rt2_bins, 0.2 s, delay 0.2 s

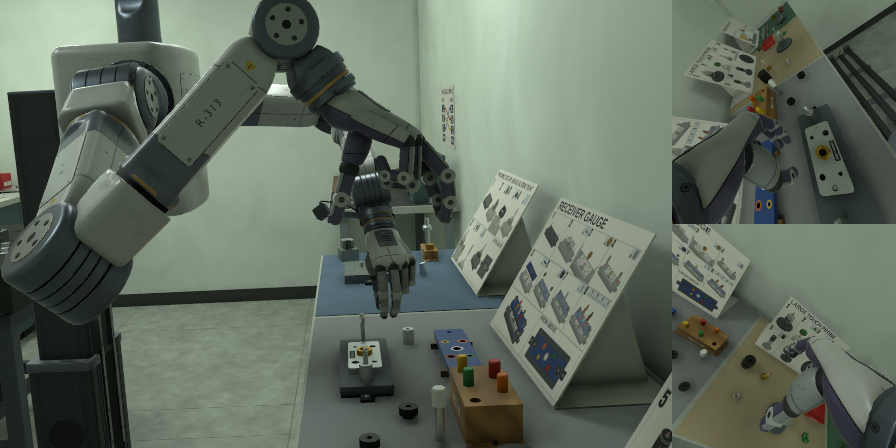R 432 -441 355, 0 0 -100, 100 0 0, 96, tips 15 -12 123, 23 106 124, 6 106 125, -10 40 66, -21 39 59. L 440 18 115, 1 -1 -100, -25 97 -1, 37, tips 15 -21 124, 24 -73 125, 6 -73 126, -10 -40 66, -21 -39 60. Base. Camera 394 -1227 475, -3 99 -16, 100 2 -5

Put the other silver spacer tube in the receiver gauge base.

0 128 128 128 128 128 128 0 128 128 128 128 128 128 128 128 128 128 128 128 128 128 128 140 161 123 129 130 132 157 128 128 128 128 128 128 128 128 128 128 128 128 128 128 128 128 128 128
